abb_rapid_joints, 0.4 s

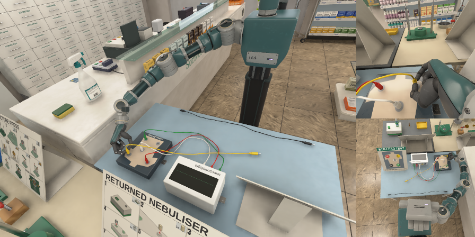R joints 63 49 -77 35 140 -41 -19, 696 -405 55, 15 64 -75, 97 -26 -2, 0, tips 18 37 106, 18 59 107, 7 45 63, -10 43 56, -22 42 51. Torso joints 707. Base. Camera 965 116 669, -61 -45 -66, -51 85 -12
MoveAbsJ [62.9,49.0,-77.3,34.8,140.4,-41.2,-18.7], vmax, fine, tool0;
g_MoveTo 0.0;
Set_thumb [17.7,36.7,106.2];
Set_index [18.3,58.5,107.2];
Set_middle [6.6,44.7,62.9];
Set_ring [-10.0,43.1,56.0];
Set_little [-21.9,42.2,51.1];
Set_torso [707.4];
Set_base [0.0,0.0,0.0];

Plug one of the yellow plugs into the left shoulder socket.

MoveAbsJ [62.4,48.3,-76.8,33.3,140.7,-41.7,-19.6], vmax, fine, tool0;
g_MoveTo 0.2;
Set_thumb [19.2,53.2,95.8];
Set_index [22.3,42.0,95.8];
Set_middle [6.6,44.7,62.8];
Set_ring [-9.9,42.6,56.0];
Set_little [-21.6,42.2,51.2];
